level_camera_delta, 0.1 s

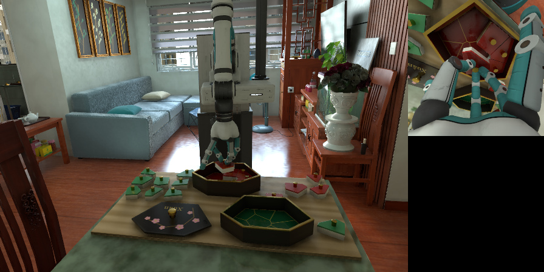R 60 389 916, 0 100 0, 84 0 -54, 11, tips 0 -14 146, 102 -33 138, 8 10 147, -8 11 147, -102 -33 138. Base. Camera 514, -1 31 95, 100 5 0

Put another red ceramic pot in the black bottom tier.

R501503499500500500489t500502499i500500500m498497498r502498498l499500499 B500500500
